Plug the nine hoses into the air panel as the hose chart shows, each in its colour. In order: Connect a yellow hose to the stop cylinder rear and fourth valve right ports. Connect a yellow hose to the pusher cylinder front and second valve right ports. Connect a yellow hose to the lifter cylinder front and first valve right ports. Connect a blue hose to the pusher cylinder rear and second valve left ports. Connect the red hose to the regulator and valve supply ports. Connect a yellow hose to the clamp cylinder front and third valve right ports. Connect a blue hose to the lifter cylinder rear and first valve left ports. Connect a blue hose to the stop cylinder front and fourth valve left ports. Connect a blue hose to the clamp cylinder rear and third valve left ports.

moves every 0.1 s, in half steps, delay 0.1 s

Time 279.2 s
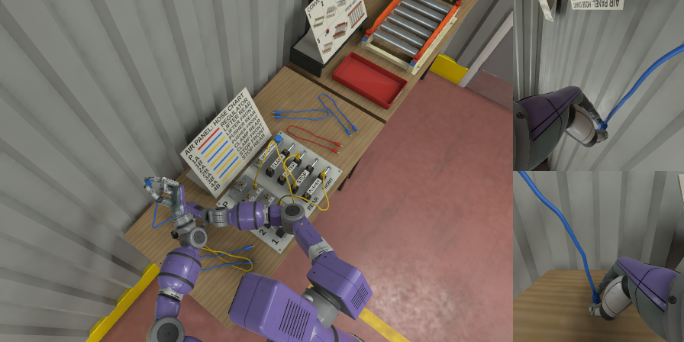C565 R412880365442578476441480578009t515529624i515563626m506544574r490541566e528837351 L412760357423442526468500405003t517467624i517443625m507455563r490457555e431775249

Rt500504500i501493500
Rt500501500i500497499
Rt501510497i502489496m500500498r500500499
Rt502521493i504480491m500500497r500500497
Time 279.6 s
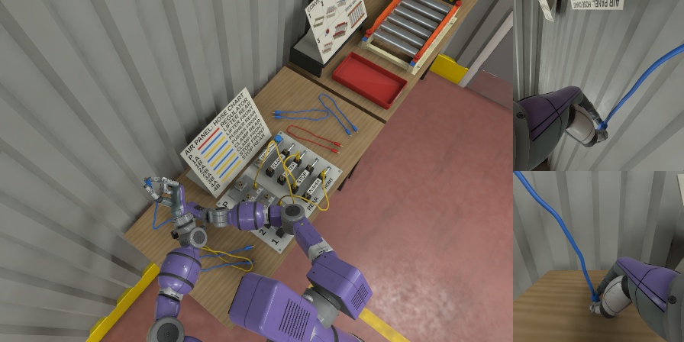C565 R412879365441577476441479578004t515531625i516558627m506544574r490541566e528837351 L412760357423442526468500405003t517467624i517443625m507455563r490457555e431775249

Rt503527489i505475488m500500497
Rm500500497r500500497
Rt504526490i501474487m500500497r500500497
Rt506525490m500500497
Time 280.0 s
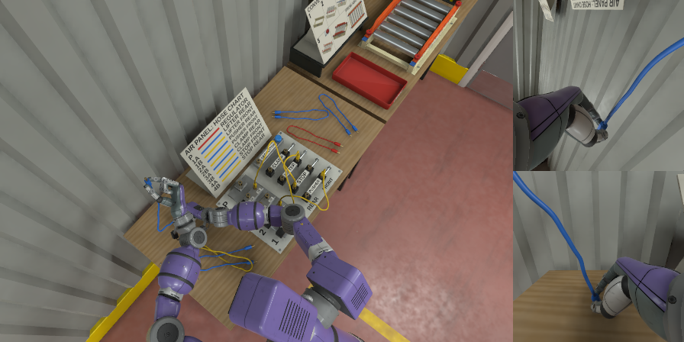C565 R412880365441578476441480578001t513534624i517557626m506544571r490541563e528837351 L412760357423442526468500405003t517467624i517443625m507455563r490457555e431775249

Rt506526490m500500497r500500497
hold
Rm500500497r500501497
hold
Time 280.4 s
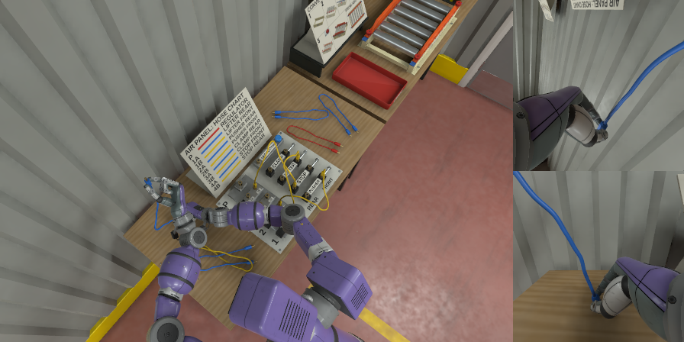C565 R412880365441578476441480578002t514533624i516556625m506544567r490541559e528837351 L412760357423442526468500405003t517467624i517443625m507455563r490457555e431775249

hold
Rt506527489i505475488m500500497r500501498
hold
hold
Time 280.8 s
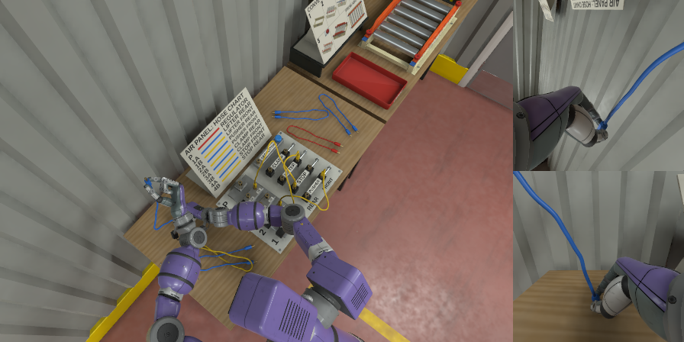C565 R412880365441578476441480578002t514533624i516556625m506544565r490542557e528837351 L412760357423442526468500405003t517467624i517443625m507455563r490457555e431775249

hold
hold
hold
hold
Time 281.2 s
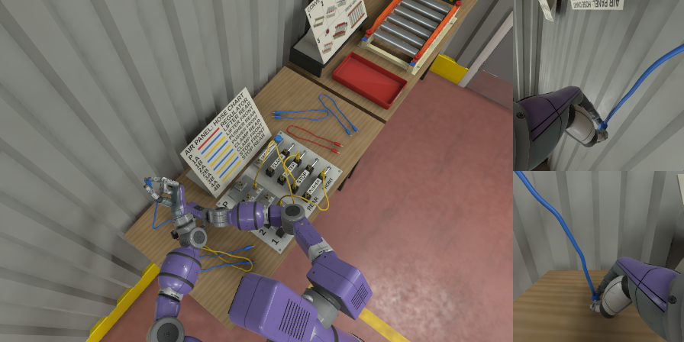C565 R412880365441578476441480578002t516533624i516556625m506544563r490542556e528837351 L412760357423442526468500405003t517467624i517443625m507455563r490457555e431775249

Rt503519493i503482492m500501500r500501500 Lt500484494
R499500497501498498500t501506498i501495498m500501500r500501500
Rt500499500i500501500m500499500r500499500
R500500500t500499500i500501500m500499500r500499500
Rt500498500i500501500
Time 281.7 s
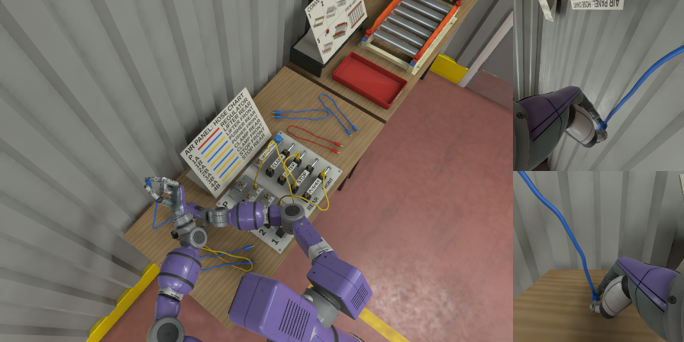C565 R412880365442578476440480578004t516532624i516558626m507545563r490543556e528837351 L412760357423442526468500405003t516466624i517442626m507455563r490457555e431775249

Rt500498500i500502500
Rt500494500i499508500m500500502r500500502
Rt500491500i499511500m500500505r500499505
Rt499494500m500500504r500499505
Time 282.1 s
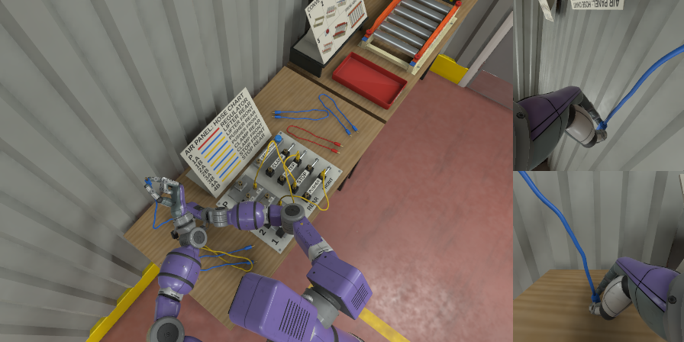C565 R412880365442578476440480578008t515529624i516561626m507544563r490542556e528837351 L412760357423442526468500405003t516466624i517442626m507455563r490457555e431775249

Rt500498500m500500507r500499506
Rr500499505 Lt502486495
Rt500501500m500500505r500499505
hold
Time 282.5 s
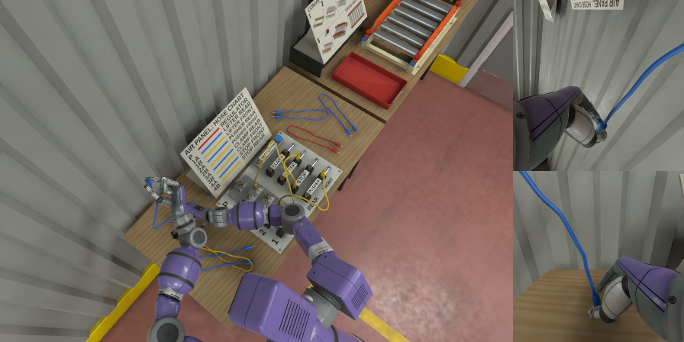C565 R412880365442578476440480578018t515523624i515570626m507543571r490541563e528837351 L412760357423442526468500405003t516466624i517442626m507455563r490457555e431775249

Rm500500502
hold
hold
hold
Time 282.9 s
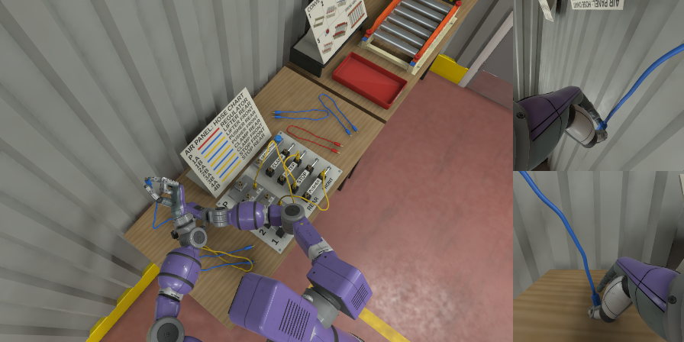C565 R412880365442578476440480578018t515524624i515570626m507543573r490540566e528837351 L412760357423442526468500405003t516467624i517442625m507455563r490457555e431775249

hold
hold
hold
hold
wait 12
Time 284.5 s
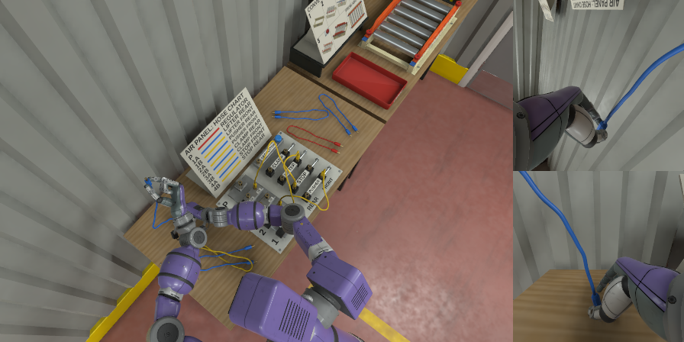C565 R412880365442578476440480578018t515524624i515570626m507543574r490540566e528837351 L412760357423442526468500405003t516467624i517442625m507455563r490457555e431775249

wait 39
R505498503
R511494505
R519488512499502497500
R525484517498502495500
